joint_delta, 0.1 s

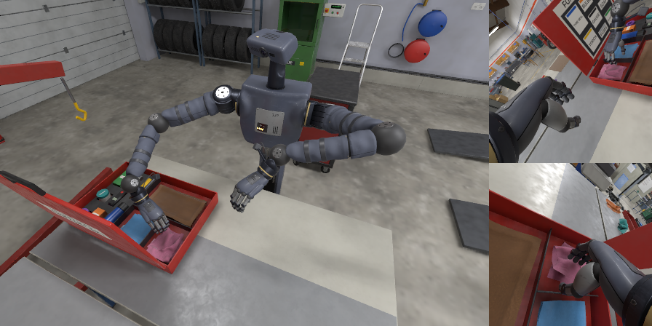R joints 61 59 -81 70 119 -56 -75, 542 -361 94, -3 -1 -100, 36 93 -2, 56, tips 14 11 124, 21 82 125, 4 82 125, -13 83 121, -28 85 110. L joints 114 33 -116 124 51 -44 75, 480 4 318, 14 -11 -98, -77 62 -18, 39, tips 15 -20 124, 21 -74 125, 4 -74 126, -13 -74 122, -27 -77 109. Torso joints 807. Base. Camera 972 177 982, -70 -24 -67, -33 95 1

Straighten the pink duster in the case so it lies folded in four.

R496465511468507452424503t501498500i500501500m500501500r500501500l500502500 L500500500500500500500501t500500500i500500500m500500500r500500500l500500500 B500500500
